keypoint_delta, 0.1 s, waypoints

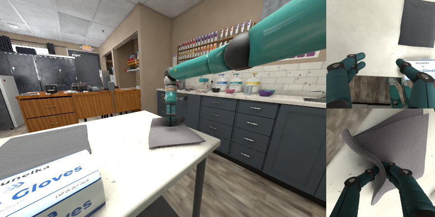R 36 196 500, -2 97 -26, -5 -26 -96, 2, tips 0 -11 146, 12 6 148, -12 9 148. L -474 -35 17, -19 96 22, 76 0 65, 70, tips 0 44 146, 12 -42 147, -12 -43 147. Head -40 14. Camera 1082, 0 25 97, 100 0 0

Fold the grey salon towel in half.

R535502504484496487476496497t500515494i500488495m500486495 L501500498495498500502499506t500500500i500500500m500500500 E501500
